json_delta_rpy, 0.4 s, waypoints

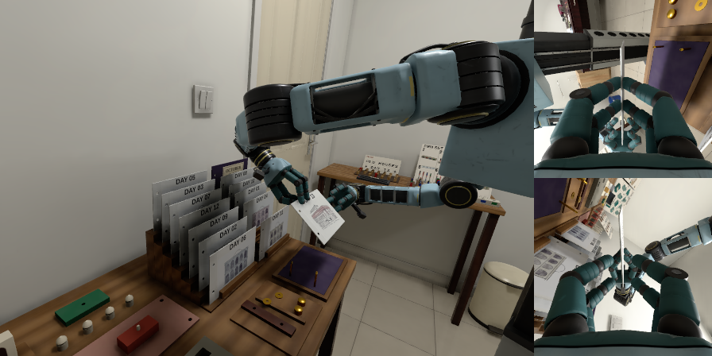R 384 84 179, -29 95 10, -52 -25 81, 23, tips 19 -20 131, 19 20 131, -19 20 131, -19 -19 131. L 367 233 213, -74 -35 -58, 52 25 -82, 0, tips 19 4 129, 19 -7 130, -19 -7 130, -19 4 130. Base. Camera -101 684 454, 78 -56 -28, -56 -83 8

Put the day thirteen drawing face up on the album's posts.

{"right": {"position": {"x": -10.2, "y": 31.1, "z": 3.1}, "rotation": {"roll": 0.7, "pitch": -0.8, "yaw": -0.3}, "grip": 0.16, "thumb": {"thumb_x": 0.0, "thumb_y": 5.0, "thumb_z": 0.0}, "index": {"index_x": 0.0, "index_y": -4.0, "index_z": 0.0}, "middle": {"middle_x": 0.0, "middle_y": -4.0, "middle_z": 0.0}, "ring": {"ring_x": 0.0, "ring_y": 4.0, "ring_z": 0.0}}, "left": {"position": {"x": 0.0, "y": 0.3, "z": 0.0}, "thumb": {"thumb_x": 0.0, "thumb_y": -27.1, "thumb_z": -19.0}, "index": {"index_x": 0.0, "index_y": 41.0, "index_z": -37.0}, "middle": {"middle_x": 0.0, "middle_y": 40.6, "middle_z": -37.1}, "ring": {"ring_x": 0.0, "ring_y": -37.9, "ring_z": -34.9}}}
